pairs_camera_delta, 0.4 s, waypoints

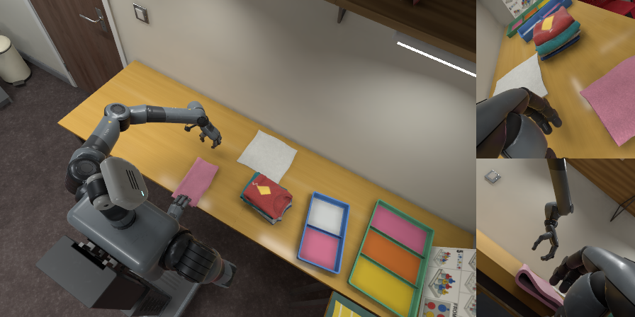R -277 218 1329, 28 -27 92, 37 -86 -37, 44, tips 17 16 124, 26 77 125, 6 77 124, -15 78 121. L -158 -84 1428, -24 44 87, -90 -43 -3, 43, tips 17 -17 123, 26 -77 125, 6 -77 124, -15 -77 121. Base. Camera 2115, 11 -50 -86

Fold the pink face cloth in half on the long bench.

R: position x=+11 y=-17 z=+12 rotation rx=+0.7 ry=+0.3 rz=+0.0 grip=+1 thumb thumb_x=+0 thumb_y=+0 thumb_z=+0 index index_x=+0 index_y=+1 index_z=+0 middle middle_x=+0 middle_y=+1 middle_z=+0 ring ring_x=+0 ring_y=+0 ring_z=+0 | L: position x=+0 y=+0 z=+0 rotation rx=+0.1 ry=+0.0 rz=+0.0 grip=+1 thumb thumb_x=+0 thumb_y=+0 thumb_z=+0 index index_x=+0 index_y=+0 index_z=+0 middle middle_x=+0 middle_y=+0 middle_z=+0 ring ring_x=+0 ring_y=+0 ring_z=+0 | base forward=+0 left=+0 turn_left=+0.0
